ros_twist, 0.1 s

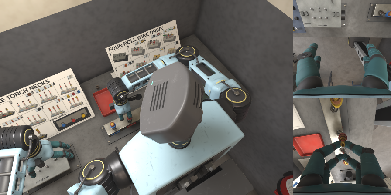R 360 56 162, 0 -1 -100, -99 15 0, 4, tips 19 -8 130, 19 12 130, -19 7 130, -19 -4 130. L 244 375 333, 0 0 -100, 0 -100 0, 112, tips 19 66 131, 19 -66 131, -19 -66 131, -19 66 131. Base. Camera -88 165 1079, 45 -23 -86, -49 -87 -2

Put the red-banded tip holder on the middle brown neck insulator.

right_twist: {linear: {x: 0.014, y: -0.009, z: -0.005}, angular: {x: 0.00, y: -0.01, z: -0.73}}
right_gripper: {position: 0.000}
right_thumb: {thumb_x: 0.000, thumb_y: 0.000, thumb_z: 0.000}
right_index: {index_x: 0.000, index_y: 0.000, index_z: 0.000}
right_middle: {middle_x: 0.000, middle_y: 0.000, middle_z: 0.000}
right_ring: {ring_x: 0.000, ring_y: 0.000, ring_z: 0.000}
left_twist: {linear: {x: 0.000, y: 0.000, z: 0.000}, angular: {x: 0.00, y: 0.00, z: 0.00}}
left_gripper: {position: 0.112}
left_thumb: {thumb_x: 0.000, thumb_y: 0.000, thumb_z: 0.000}
left_index: {index_x: 0.000, index_y: 0.000, index_z: 0.000}
left_middle: {middle_x: 0.000, middle_y: 0.000, middle_z: 0.000}
left_ring: {ring_x: 0.000, ring_y: 0.000, ring_z: 0.000}
cmd_vel: {linear: {x: 0.000, y: 0.000}, angular: {z: 0.00}}
